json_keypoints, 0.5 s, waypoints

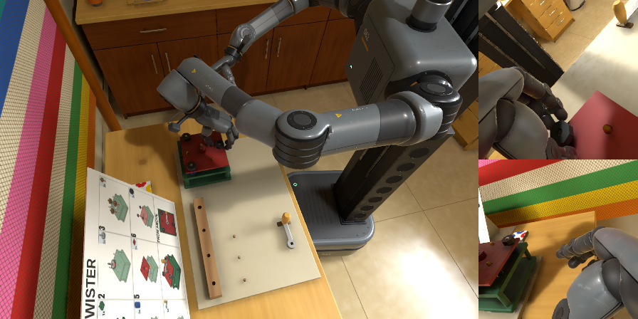R 526 -116 115, -9 80 -60, 100 9 -3, 96, tips 17 -13 122, 29 106 123, 6 107 125, -18 107 121. L 530 89 116, 0 0 -100, 100 -8 0, 31, tips 17 -23 123, 26 -71 125, 6 -71 124, -13 -40 66. Base. Camera 508 615 827, -4 -55 -84, -100 4 2
{"right": {"points": [536.9, -211.3, 187.2, 468.4, -121.0, 117.1, 583.8, -110.5, 113.8], "thumb": [16.9, -12.6, 122.0], "index": [29.1, 106.0, 123.5], "middle": [5.6, 106.9, 124.6], "ring": [-18.0, 106.8, 121.1]}, "left": {"points": [529.6, 88.7, 236.4, 555.4, 86.9, 116.4, 504.2, 91.1, 116.3], "thumb": [17.1, -22.8, 123.5], "index": [25.7, -70.8, 125.0], "middle": [5.6, -70.5, 124.3], "ring": [-13.1, -40.2, 66.4]}, "base": [0.0, 0.0, 0.000]}

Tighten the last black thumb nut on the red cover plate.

{"right": {"points": [536.9, -210.5, 187.4, 468.3, -120.2, 117.3, 583.8, -109.7, 113.9]}, "left": {"points": [529.9, 89.4, 237.1, 544.9, 111.2, 117.2, 515.6, 68.2, 117.0], "thumb": [17.2, -22.6, 123.5], "index": [25.4, -70.8, 125.0], "middle": [5.6, -70.9, 124.4], "ring": [-13.4, -40.1, 65.0]}, "base": [0.5, 0.1, 0.000]}
